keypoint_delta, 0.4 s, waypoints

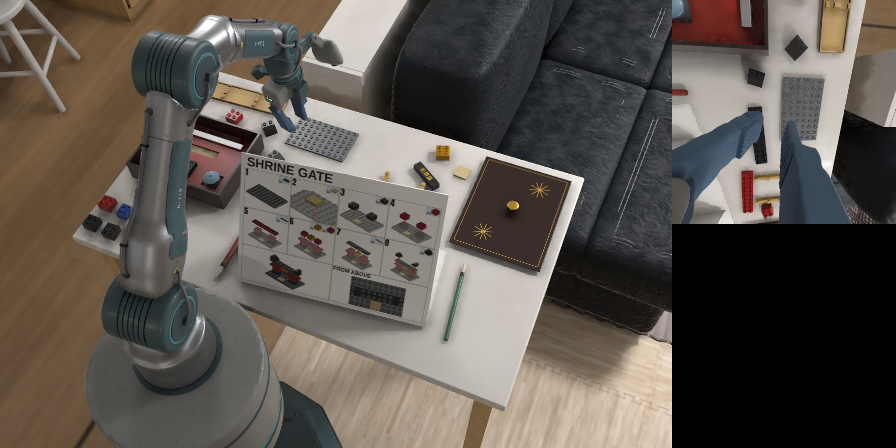R -172 1233 1146, 7 99 10, 64 -13 76, 27. Base. Camera 1376, -6 82 56, 100 7 0

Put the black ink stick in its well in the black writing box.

R657511462505501505516498493 B500500500
